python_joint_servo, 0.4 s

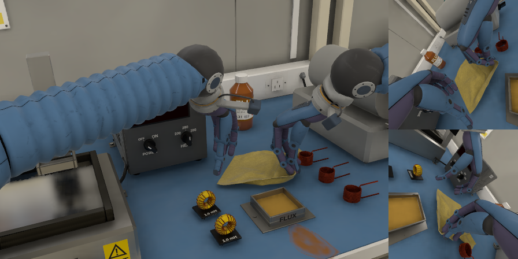R joints 110 47 -104 113 -111 52 -136, 736 -122 37, 0 0 -100, 85 53 0, 0, tips 12 35 143, 24 41 142, 6 45 143, -11 42 138. L joints 100 34 -89 100 73 -60 32, 791 12 61, -2 3 -100, -77 63 3, 68, tips 15 2 143, 23 -81 142, 6 -81 142, -11 -82 137. Torso joints 228. Camera 144 291 463, 86 -29 -43, -35 -94 -5
right.servo_j([1.916, 0.814, -1.817, 1.973, -1.937, 0.904, -2.380])
right.gripper.move(0.000)
right.move_thumb(0.012, 0.035, 0.143)
right.move_index(0.024, 0.041, 0.142)
right.move_middle(0.006, 0.045, 0.143)
right.move_ring(-0.011, 0.042, 0.138)
left.servo_j([1.753, 0.589, -1.562, 1.747, 1.272, -1.049, 0.554])
left.gripper.move(0.068)
left.move_thumb(0.015, 0.002, 0.143)
left.move_index(0.023, -0.081, 0.142)
left.move_middle(0.006, -0.081, 0.142)
left.move_ring(-0.011, -0.082, 0.137)
torso.move(0.228)

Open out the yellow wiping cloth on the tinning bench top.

right.move_thumb(0.017, 0.060, 0.140)
right.move_index(0.019, 0.029, 0.136)
right.move_middle(0.006, 0.037, 0.139)
left.servo_j([1.743, 0.576, -1.564, 1.730, 1.285, -1.047, 0.523])
left.gripper.move(0.041)
left.move_thumb(0.015, -0.010, 0.144)
left.move_index(0.023, -0.063, 0.142)
left.move_middle(0.006, -0.063, 0.142)
left.move_ring(-0.011, -0.064, 0.138)
